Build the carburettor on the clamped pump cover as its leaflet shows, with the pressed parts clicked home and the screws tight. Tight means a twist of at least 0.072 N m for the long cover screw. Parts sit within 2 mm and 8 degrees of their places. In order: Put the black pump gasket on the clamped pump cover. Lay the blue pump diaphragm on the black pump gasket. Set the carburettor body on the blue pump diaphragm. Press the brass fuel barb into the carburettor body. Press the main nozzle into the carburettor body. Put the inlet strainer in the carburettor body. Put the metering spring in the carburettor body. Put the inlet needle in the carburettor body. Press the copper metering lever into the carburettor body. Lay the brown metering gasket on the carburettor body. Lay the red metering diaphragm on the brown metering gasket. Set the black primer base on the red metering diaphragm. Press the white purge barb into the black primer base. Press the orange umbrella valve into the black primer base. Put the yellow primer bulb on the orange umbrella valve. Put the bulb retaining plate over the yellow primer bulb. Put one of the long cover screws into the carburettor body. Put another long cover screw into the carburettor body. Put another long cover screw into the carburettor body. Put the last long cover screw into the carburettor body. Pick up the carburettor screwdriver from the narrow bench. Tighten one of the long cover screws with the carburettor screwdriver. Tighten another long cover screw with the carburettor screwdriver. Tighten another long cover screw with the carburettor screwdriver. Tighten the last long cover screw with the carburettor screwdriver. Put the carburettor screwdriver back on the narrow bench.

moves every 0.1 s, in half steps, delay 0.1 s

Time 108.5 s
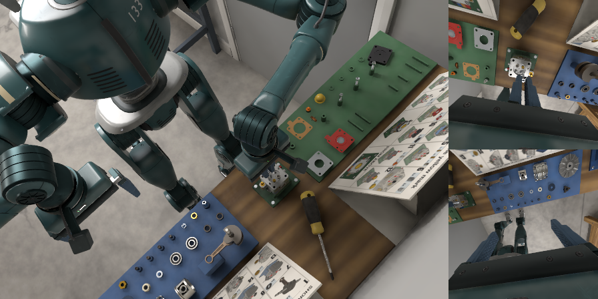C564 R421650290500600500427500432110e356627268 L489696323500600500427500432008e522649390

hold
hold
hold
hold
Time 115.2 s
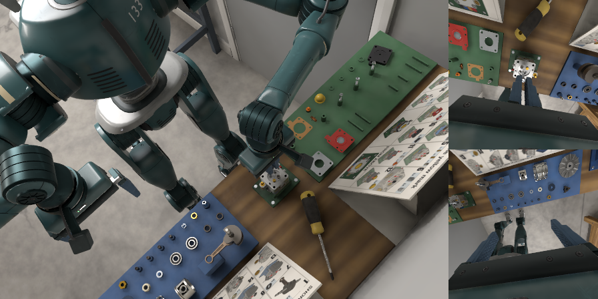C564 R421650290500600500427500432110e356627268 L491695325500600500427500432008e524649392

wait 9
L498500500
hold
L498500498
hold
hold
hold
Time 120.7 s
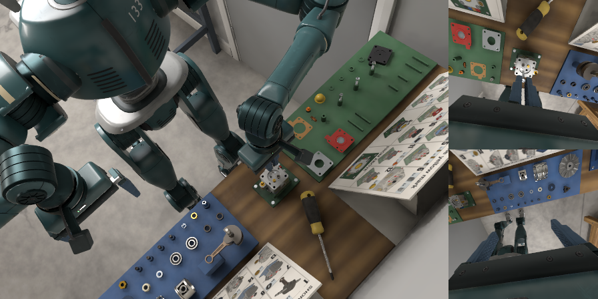C564 R421650290500600500427500432110e356627268 L491691326500600500427500432008e524647393

L514488514
L526488529
L543498551
L557512568
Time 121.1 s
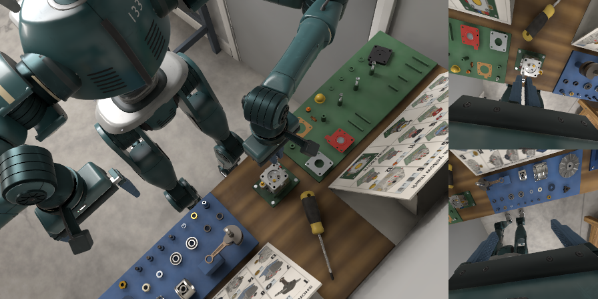C564 R421650290500600500427500432110e356627268 L496690332500600500427500432008e527646400

L564520577
L564520579
L564518579
L564518579
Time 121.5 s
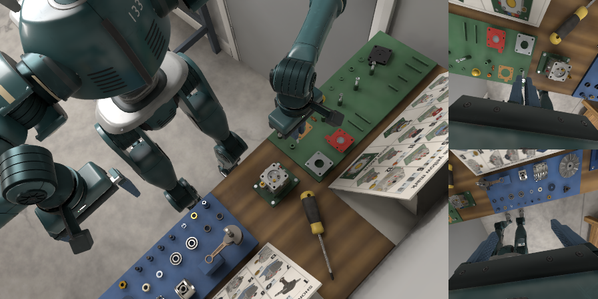C564 R421650290500600500427500432110e356627268 L508693346500600500427500432008e530647415

L564520575
L561522567
L549522552
L535522538
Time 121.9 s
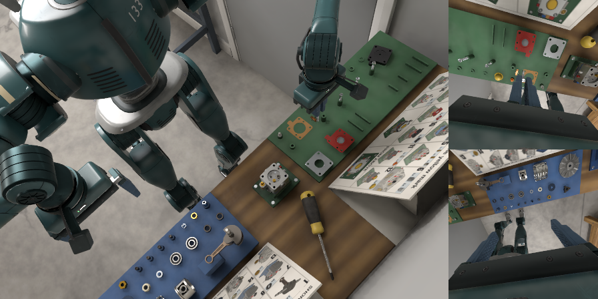C564 R421650290500600500427500432110e356627268 L522698362500600500427500432008e529646437

L521518522
L507510511
L502504504
hold
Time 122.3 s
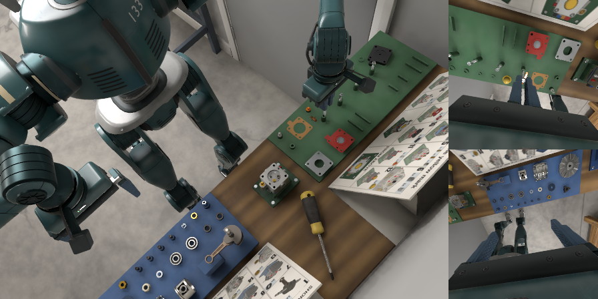C564 R421650290500600500427500432110e356627268 L525701366500600500427500432008e528646441

L500500500
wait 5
L498502500
L498506500
L498512500
L498512500
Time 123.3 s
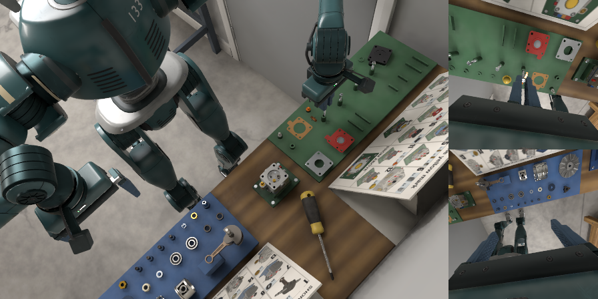C564 R421650290500600500427500432110e356627268 L524701366500600500427500432008e528646441

L498508500
L498504500
L500502500
hold
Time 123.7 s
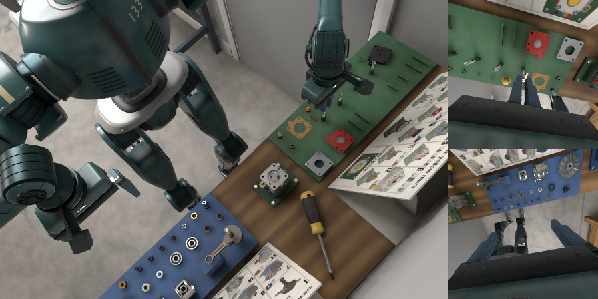C564 R421650290500600500427500432110e356627268 L524703366500600500427500432008e528647441

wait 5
L500502500
L500506500
L500514500
L500522500
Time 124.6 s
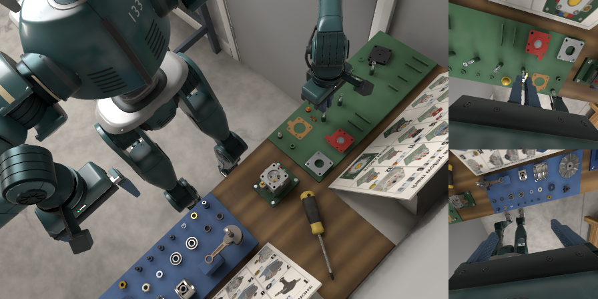C564 R421650290500600500427500432110e356627268 L524704366500600500427500432008e528647441

L500522500
L500518500
L500510500
hold
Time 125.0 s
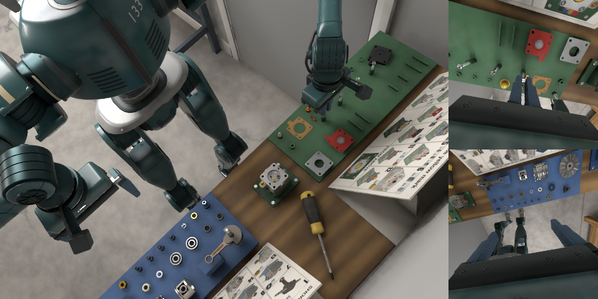C564 R421650290500600500427500432110e356627268 L524708366500600500427500432008e528648441

hold
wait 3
L500500500500500500518
hold
hold
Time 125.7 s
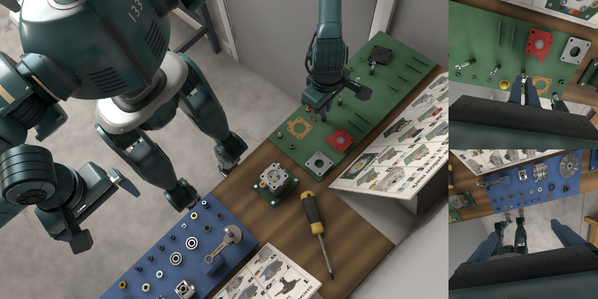C564 R421650290500600500427500432110e356627268 L524708366500600500427500432013e528649441

hold
hold
hold
L500498500
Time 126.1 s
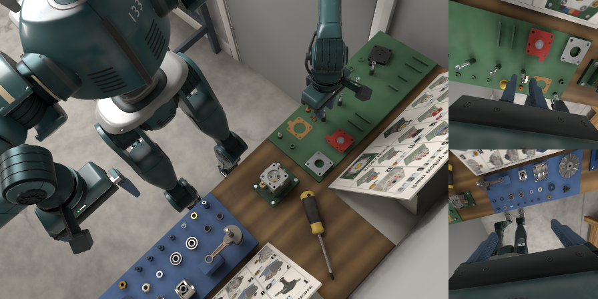C564 R421650290500600500427500432110e356627268 L524708366500600500427500432026e528649441

L498494500
L488490501500504500500
L472486505500508500500
L468488506500510500500
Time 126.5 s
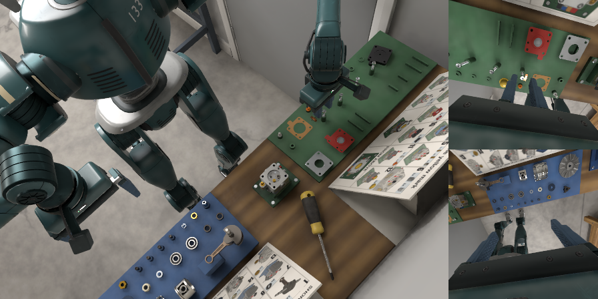C564 R421650290500600500427500432110e356627268 L521706366500600500425500434026e528648441

L478496505
L488502501500504500500
hold
L498500500
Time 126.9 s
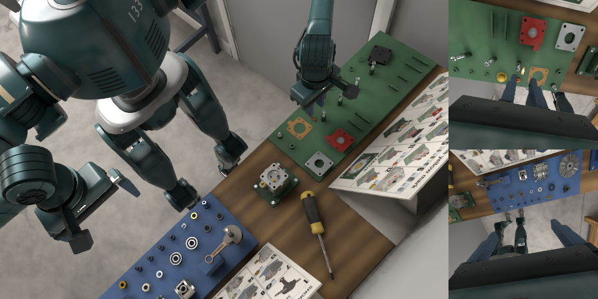C564 R421650290500600500427500432110e356627268 L518706367501600500423500436026e528648441

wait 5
L500502500
L500506502
L500514502
L500524502
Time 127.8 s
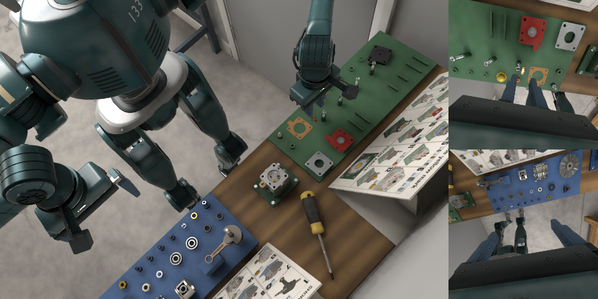C564 R421650290500600500427500432110e356627268 L518706367500600500423500436026e528648441

L500532502
L498538502
L500538500
L500538500
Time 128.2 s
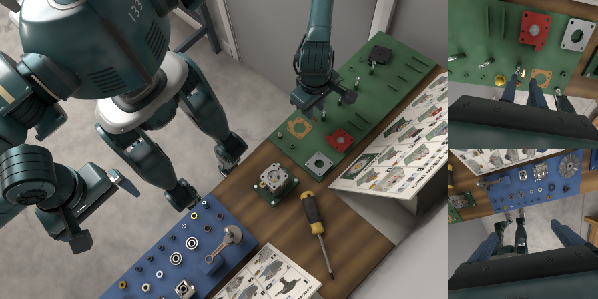C564 R421650290500600500427500432110e356627268 L518712367500600500423500436026e527650442

L500530500
L500518500
L500508500
hold
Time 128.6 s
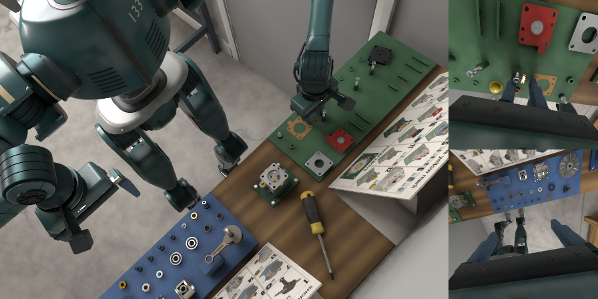C564 R421650290500600500427500432110e356627268 L518719367500600500423500436026e527652441

L500502500500502500500
hold
L500500500
hold
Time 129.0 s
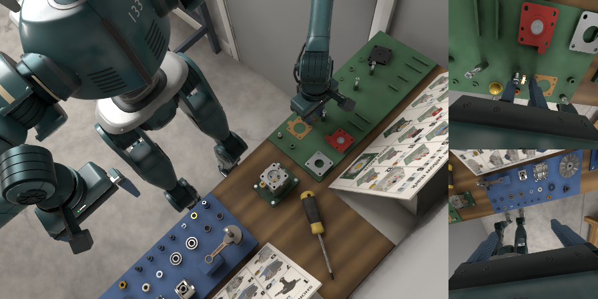C564 R421650290500600500427500432110e356627268 L518719367500600500422500437026e527653441

hold
hold
L500500500500500500474
hold
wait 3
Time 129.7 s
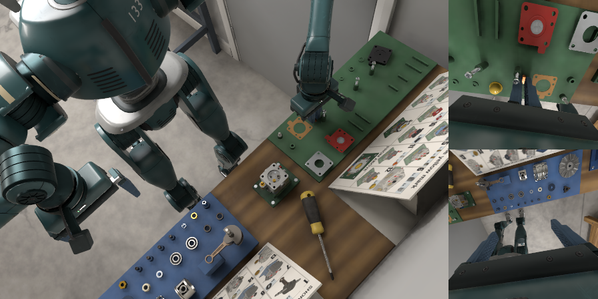C564 R421650290500600500427500432110e356627268 L518719367500600500422500437006e527653441

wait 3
L500496498
L500490496500502500500
L495476491500512500500
L488464481500524500500
